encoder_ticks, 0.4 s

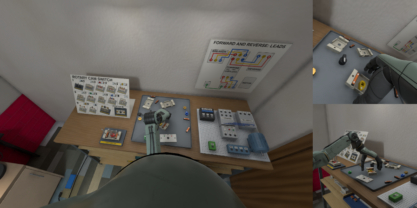R joints -17 1 109 -23 -81 37, 563 85 24, 0 0 -100, 93 -38 1, 95, tips 19 -2 149, 27 112 150, 5 113 150, -16 115 146. Torso joints 725. Base. Camera 103 15 833, 60 13 -79, 21 -98 0
1849,2060,3292,1786,1128,2472,95,19,-2,149,27,112,150,5,113,150,-16,115,146,725,0,0,2048

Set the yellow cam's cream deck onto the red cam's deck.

1848,2061,3273,1782,1137,2483,78,19,8,149,27,104,150,5,104,150,-16,104,145,725,0,0,2048
